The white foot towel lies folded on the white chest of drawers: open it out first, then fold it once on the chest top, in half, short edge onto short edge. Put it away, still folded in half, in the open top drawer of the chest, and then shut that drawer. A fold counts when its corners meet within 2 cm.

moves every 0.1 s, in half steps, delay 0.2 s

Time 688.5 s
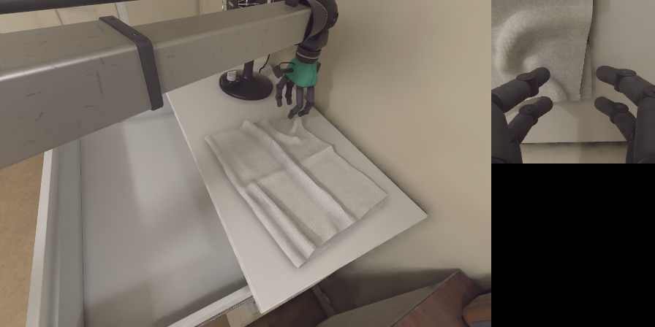C549 R546593395500600500457500590041t518472647i518528647m482528647r482472646e529531376

R500514500t500501500i500500501m500500501r500500501e502514502
R500530500t500502500i500497500m500497500r500503500e502530502
R500542500t500500501i500500501m500500501r500500501e502540502
R500544500i500499500m500499500r500501500e502544502
R500536500e502536502
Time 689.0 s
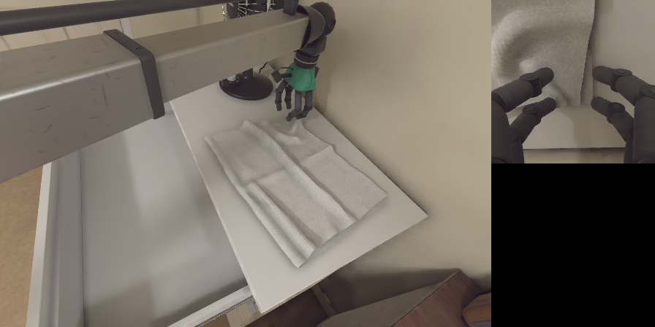C549 R546599395500600500456500590036t518474647i518526647m482526647r482474647e529537376

R500520500e502520502
Rt500500499
hold
R500500502
hold
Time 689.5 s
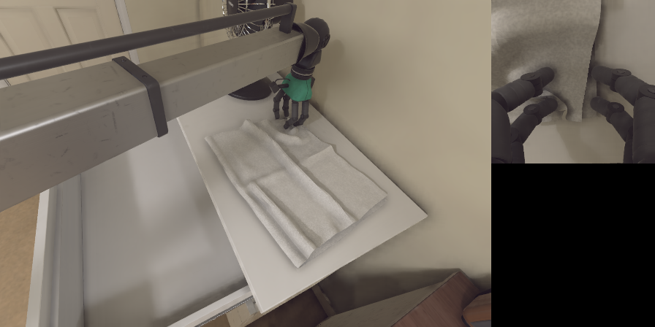C549 R546603395501600500457500590037t518474646i518526647m482526647r482474646e529542376

hold
R500496500
R500484500e502484502
R500476502e502476502
R500480500e502480502
R500492500
hold
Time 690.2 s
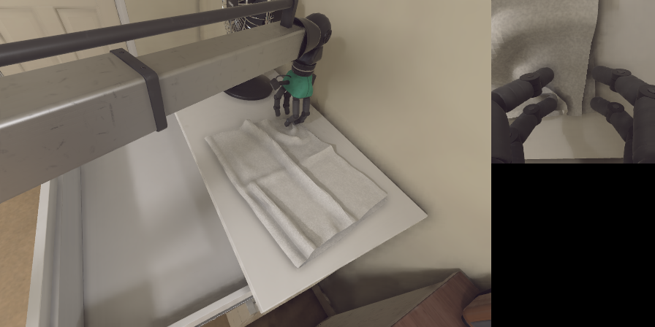C549 R546600395500600500456500590037t518474646i518526647m482526647r482474647e529538376

hold
hold
R484500497500492500500
R470500494500486500500
R476500496500490500500
R492500499
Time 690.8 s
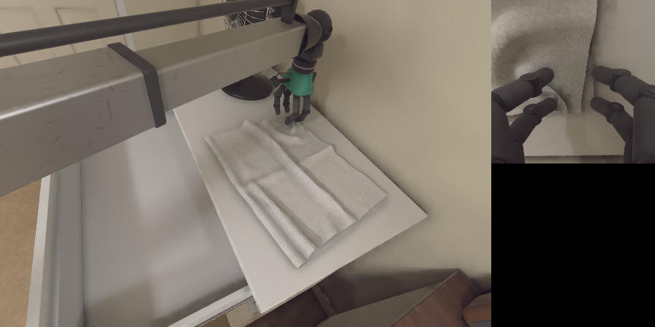C549 R544599394500600500453500588037t518474646i518526647m482526647r482474647e526538375

hold
hold
hold
R502508498e502508500
R500518498e502518500
R500524500e502522502
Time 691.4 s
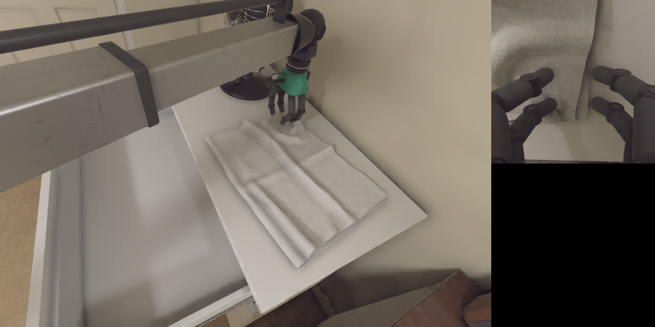C549 R542600394500600500450500587037t518474646i518526647m482526647r482474647e525539375

R500516502e502516502
hold
hold
hold
Rt500501500i500498500m500498500r500502500
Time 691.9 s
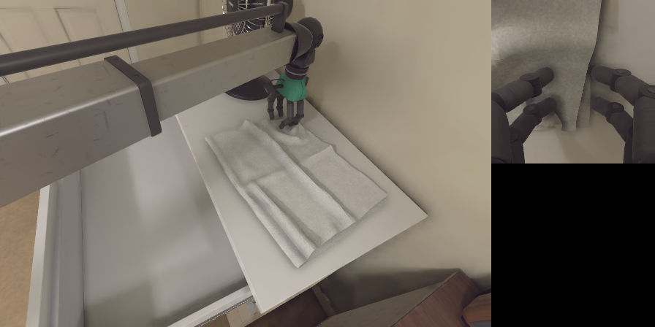C549 R542603394500600500450500587037t518474646i518526647m482526647r482474647e525542375

Rt500504500i500495500m500495500r500505500
Ri500495500m500495500
Rt500504500i500495500m500495500r500505500
Rt500504500i500495500m500495500r500505500
Rt500504500i500495500m500495500r500505500
Rt500504500i500495500m500495500r500505500
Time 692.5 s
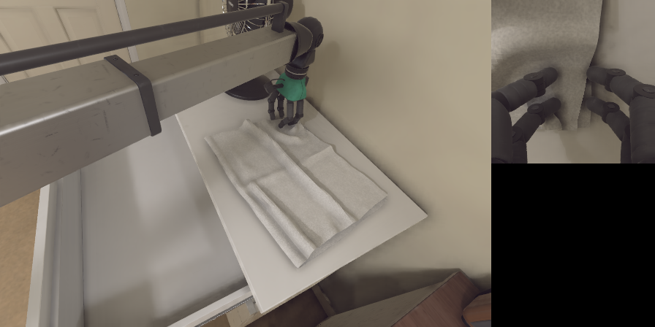C549 R542603394500600500450500587025t518479646i518520647m482520647r482480647e525542375

Rt500504500i500494500m500495500r500505500
Rt500504500i500494500m500495500r500505500
Rt500504500i500494500m500495500r500505500
Rt500504500i500494500m500495500r500505500
Rt500504501i500494500m500494500r500506500
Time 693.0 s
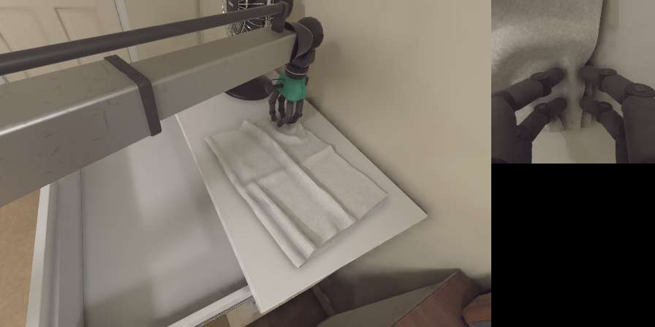C549 R542603394500600500450500587011t518485646i518512647m482513647r482486647e525542375

Rt500505500i500494499m500494499r500506499
Rt500505500i500493500m500494500r500506500
Rt500507499i500493499m500494499r500506499
Ri500492498m500493499r500507499
R500500500t500502499i500495498m500492499r500508499
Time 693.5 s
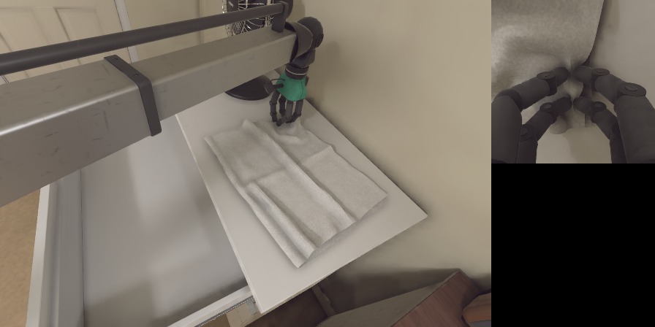C549 R542603394500600500450500587003t518489648i518508649m482508648r482491648e525542375

Rt500506497i500491496m500493497r500507497
Rt500510496i500485494m500487494r500513494
Rt500514495i500481491m500483491r500518491
R500494500t500514494i500481491m500482491r500518491
R500484500e502484502
R500480500e502480502
R500484500i500481491e502484502
hold
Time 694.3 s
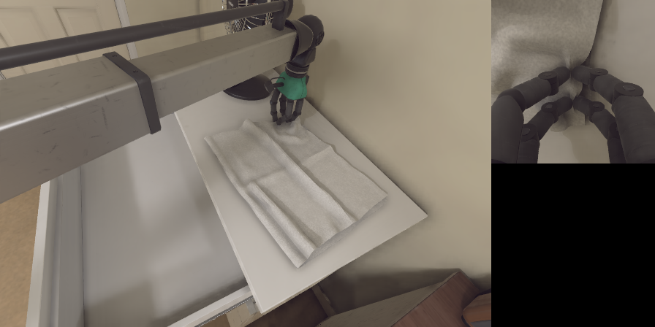C549 R542601394500600500450500587001t518490648i518507648m482507648r482492648e525539375

hold
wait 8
R498500502
R496500506
hold
hold
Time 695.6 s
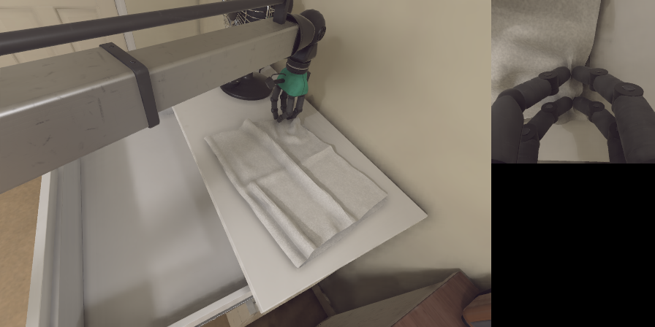C549 R542600394500600500450500587001t518490648i518507648m482507648r482492648e525538376

R500500500
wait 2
R500502500
R500508500e502508502
R500514500e502514502
R500514500e502514502
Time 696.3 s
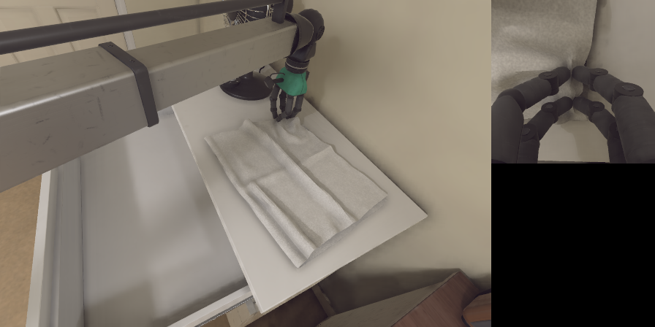C549 R541600395500600500450500587001t518490648i518507648m482507648r482492648e525539376

R500506500
hold
hold
hold
Rt500509495i500485492m500487493r500513493
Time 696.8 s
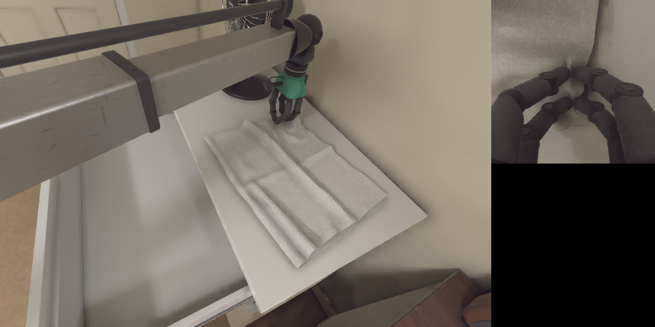C549 R541602395500600500450500587001t518490648i518507648m482507648r482492648e524541376

Rt500496498i500502497m500503497r500498497
Rt500484499i500518498m500518498r500483498
Rt500481500i500523499m500522499r500479499
Rt500484500i500521500m500520500r500481500
Rt500493500i500511500m500510500r500490500
Ri500504500
hold
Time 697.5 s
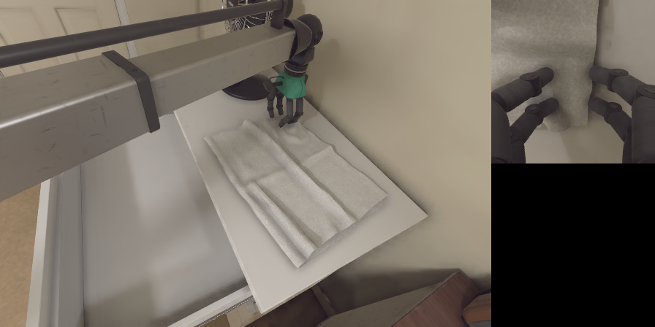C549 R541602395500600500450500587042t518470647i518528646m482528646r482472646e524541376

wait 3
R500498500
R500488500e502488502
R500472500e502472502
R500458500e502462502
R500452500e502456502
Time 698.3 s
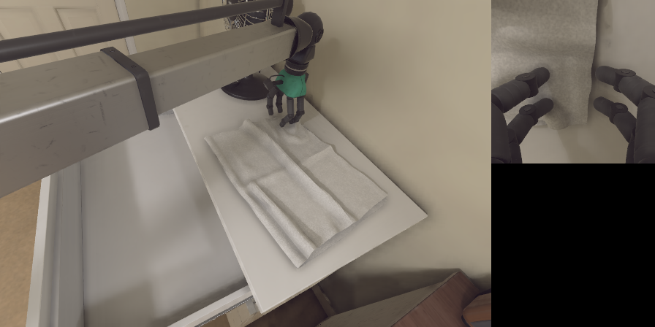C549 R541599395500600500450500587045t518469647i518530646m482530646r482470646e525538376

R500456500e502456502
R500470500e502470502
R500488500e502488502
hold
hold
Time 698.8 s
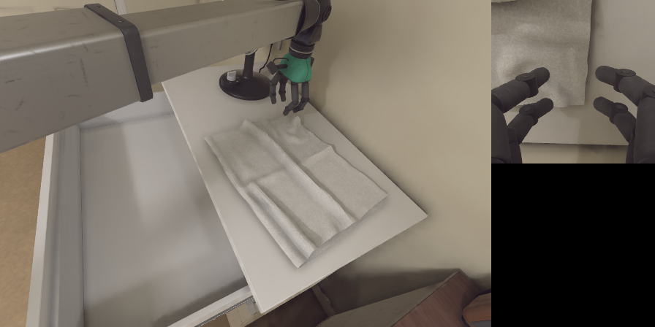C549 R541590395500600500450500587045t518469647i518530646m482530646r482470646e525528376

hold
R502500496t500499500i500501500m500502500r500499500
R516500477500498500500t500493500i500508500m500508500r500492500
R531500456500496500500
R547500433500496500500
R558500418500496500500t500498500
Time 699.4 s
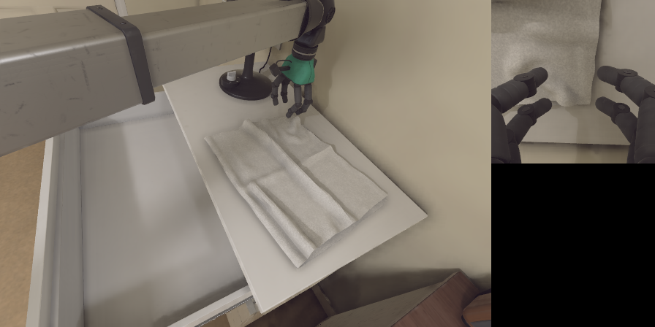C549 R545590390500600500449500586055t518464647i518535646m482535646r482464646e528529371

R565500409500496500500
R565500409498494500500
R565500411498494500500
R565500411500494500500
R565500409
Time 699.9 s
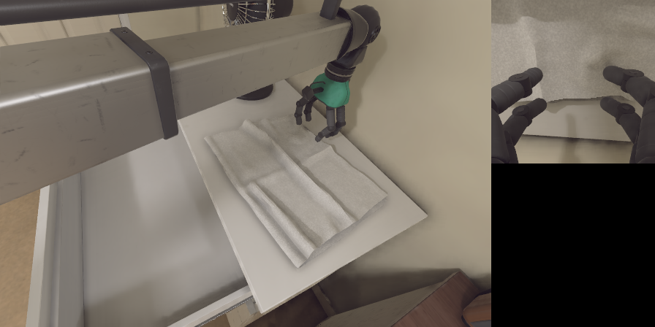C549 R563590366500600500445500584059t518462647i518538646m482537646r482462646e543529349

R565500411500496500500
R565500411500494500500
R565500411500494500500
R565500411498496500500
R563500415498496500500
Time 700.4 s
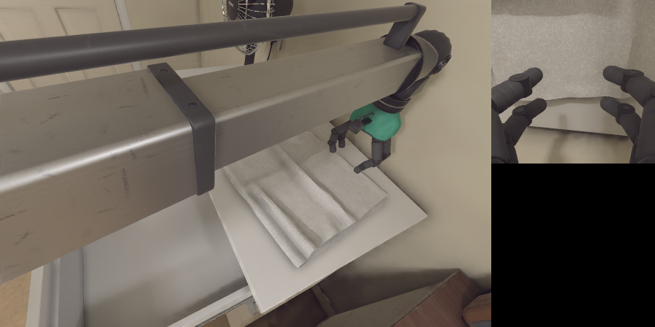C549 R581590340500600501441499581059t518462647i518538646m482538646r482462646e560529326

R549500432500496500500
R534500452
R516500477
hold
R500500500
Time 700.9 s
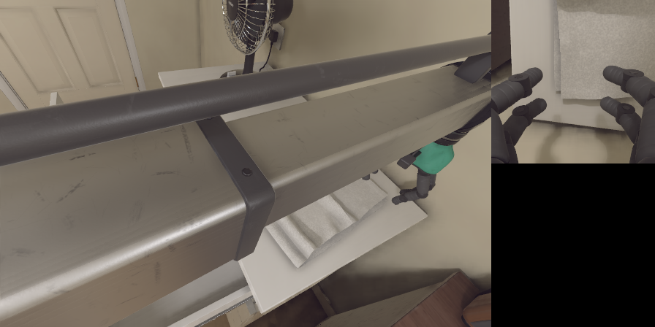C549 R593590324500600500439500579060t518462647i518538646m482538646r482462646e571529312

hold
Rt500504500i500496500m500496500r500504500
R502500498500502500500t500512500i500488500m500488500r500512500
R502500494500506500500t500503500i500495500m500495500r500505500
Rt500502500
Rt500504500i500496500m500496500r500504500
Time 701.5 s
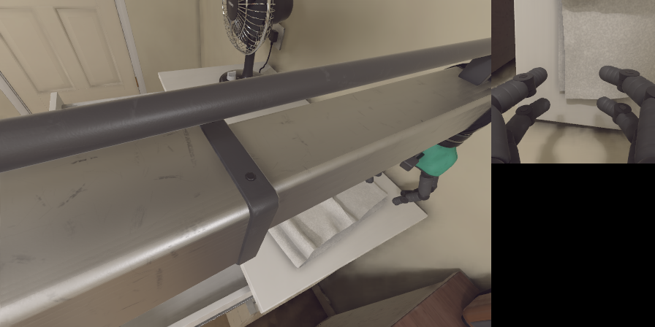C549 R593590323500600500441500580044t518470647i518530647m482530646r482469646e572529311

Rt500505499i500495499
Rt500503500i500497500m500498500r500502500
Rt500502500i500497500m500498500r500502500
R500510500e500510502
R500526500t500503499i500495499m500495499r500505499e500526502
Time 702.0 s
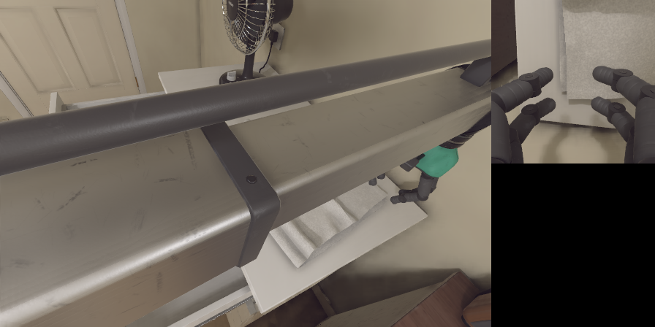C549 R593590323500600500441500581038t518473647i518527646m482527646r482472646e572529311

R500542500t501500500i500500501m500499500r500501500e500538500
R500550500t500499500i500501500e500544500
R500548500r500499501e500544500
R502540500e500540502
R500524500e500524502
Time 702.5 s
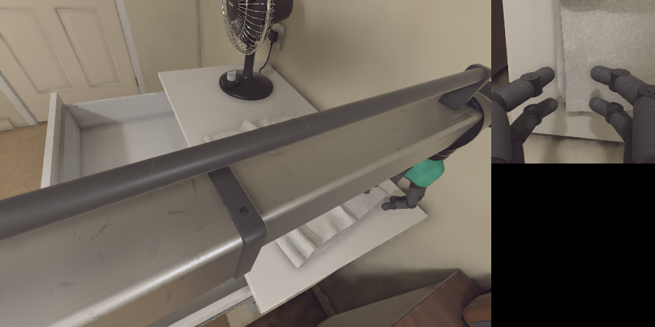C549 R593600323500600500441500581036t518474646i518526646m482525646r482474646e571539311

R500506500
hold
Rm500501501
hold
Rm500500501r500501500
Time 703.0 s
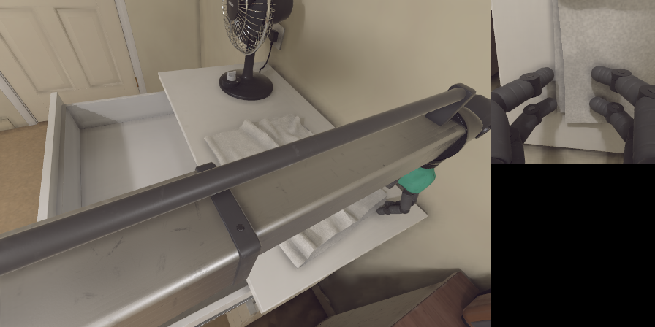C549 R593603323500600500441500581036t518474646i518526646m482526647r482474647e572542311

Rt500504500i500496500m500495500r500505500
Rm500494500r500505500
Rt500504501m500494500r500505500
Rt500504500i500496500m500494500r500505500
Rt500505500i500496501m500494500r500505500
Rt500506500i500496501m500494500r500505500
Rt500505500i500495500m500494500r500505500
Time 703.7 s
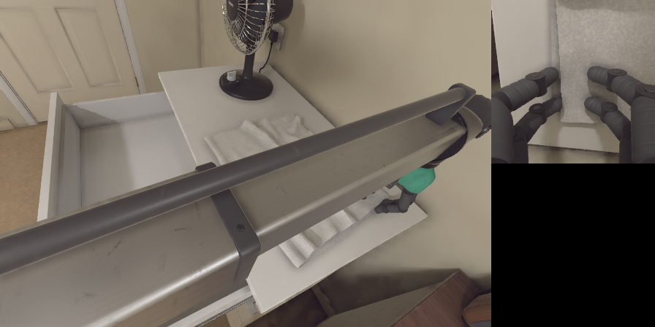C549 R593603323500600500441500581025t518480647i518521646m482518647r482481647e572542311

Rt500505500i500494500m500494500r500505500
Rt500505500i500494500m500494500r500505500
Rt500505500i500494500m500493500r500506500
Rt500505500i500494500m500493499r500506500
Rt500505500i500493499m500492499r500506499
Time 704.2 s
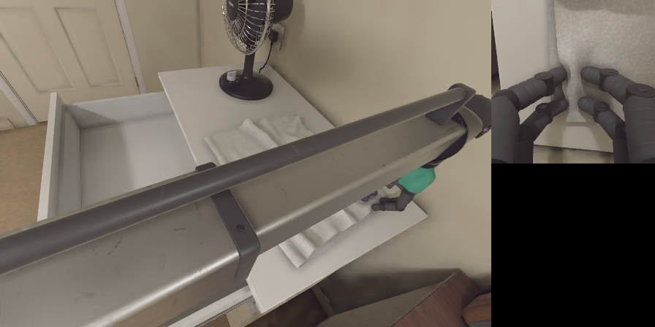C549 R593603323500600500441500581010t518489647i518514647m482511648r482488647e572542311

Rt500505500i500493499m500493499r500506499
Rt500506500i500493499m500492499r500507499
Rt500506499i500493499m500496498
Rt500503498i500495498m500494497r500505498
Rt500508496i500489495m500487494r500511495
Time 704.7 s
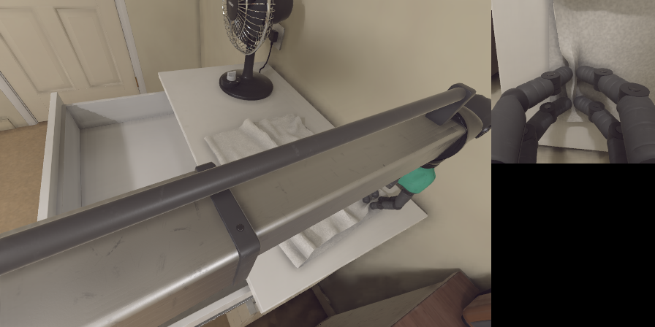C549 R593603323500600500441500581002t518493648i518511649m482508649r482491648e572542311

Rt500511495i500484493m500482492r500515493
Rt500513495i500481492m500479491r500518492
hold
Rt500513494
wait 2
R500498500
R500492500
R500486500e498486500
R500488500e498488502
hold
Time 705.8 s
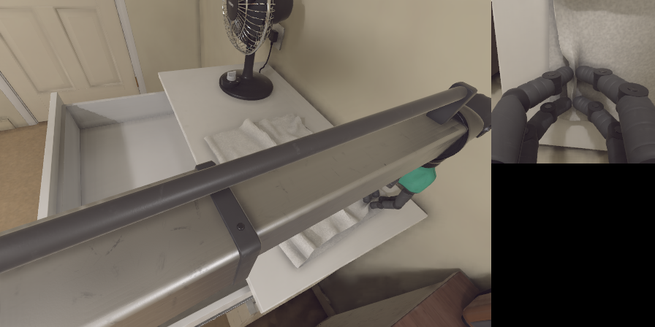C549 R593602323500600500441500581001t518493648i518511648m482507649r482490648e572540311

hold
R500500500
hold
hold
hold
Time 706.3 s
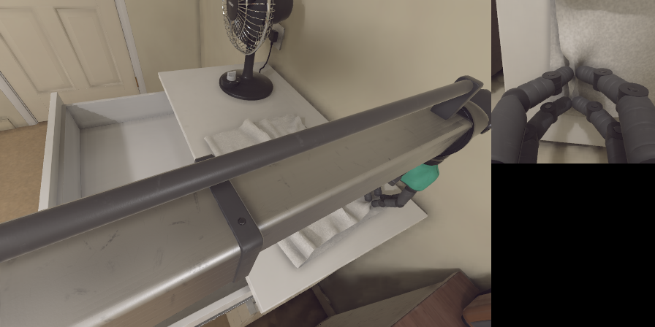C549 R593601323500600500441500581001t518493648i518511648m482503648r482493647e572540311

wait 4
R494500496
R489500491
R487498489
R487500491
R492500495
hold
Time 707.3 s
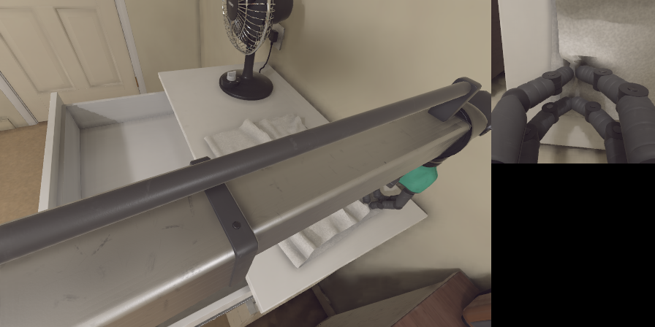C549 R591601321500600500441500581001t518493648i518511648m482503648r482493647e569539309

R500500500
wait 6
R500502500
R500506500
R500508500
R500506500
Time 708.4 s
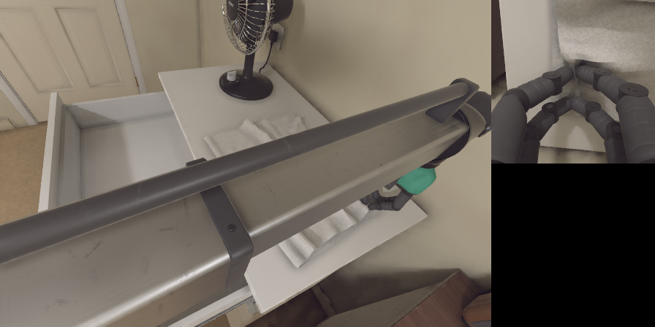C549 R590601321500600500441500581001t518493648i518511648m482503648r482493647e569540309

hold
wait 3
Rt500508496i500487494m500490494r500511495
Rt500491499i500504498m500509499r500493499
Rt500474500i500522499m500528500r500475500
Rt500476500i500527499m500531500r500470500
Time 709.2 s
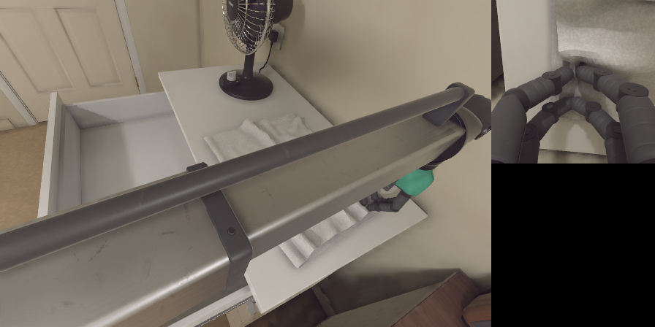C549 R590602321500600500441500581003t518492647i518511647m482505647r482492647e569541309

Rt500478499i500523500m500526500
Rr500488499
hold
hold
hold
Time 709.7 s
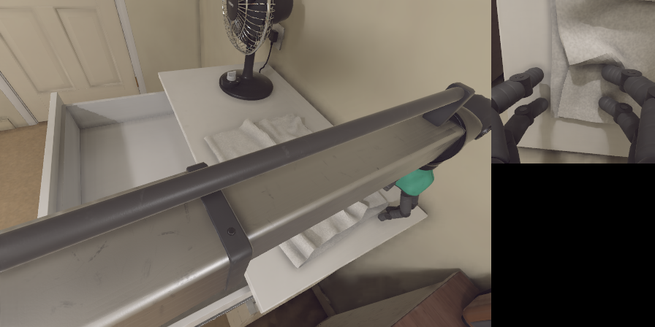C549 R590602321500600500441500581060t518462646i518537647m482537647r482463647e569541309

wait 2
R500498500
R500488500e498488500
R500472500e498472500
R500458500e498462500
R500452500e498456500
R500456500e498456500
